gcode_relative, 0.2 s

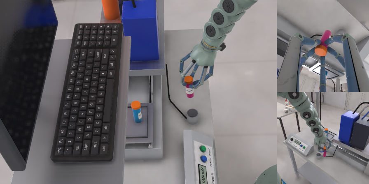R 240 -479 153, 23 -24 -94, 88 46 10, 25, tips 0 -19 191, 17 -6 190, 10 13 191, -12 17 190, -22 -7 191. Camera 1037 238 1381, -39 -51 -76, -72 68 -9

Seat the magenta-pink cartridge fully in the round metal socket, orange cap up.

G91 G1 X24.7 Y30.2 Z8.2 A2.0 B2.2 C0.1 S8.5
M100 (thumb) 0.0 0.7 -1.1
M100 (index) 1.2 -0.7 0.8
M100 (middle) -0.6 -0.8 -1.5
